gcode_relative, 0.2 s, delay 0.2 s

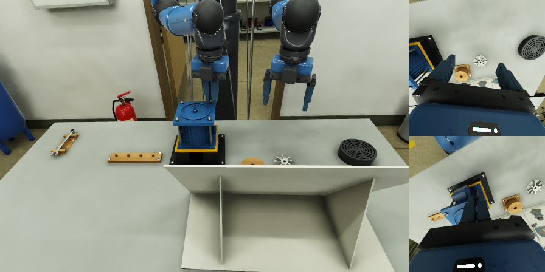R 417 -34 163, 0 -1 -100, 24 97 -1, 9. L 460 171 169, 0 0 -100, 34 94 0, 94. Camera 1042 -4 525, -78 -7 -63, -5 100 -6

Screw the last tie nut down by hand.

T1 G91 G1 X1.6 Y1.3 Z0.0 A-0.3 B0.1 C-10.7 S6.6
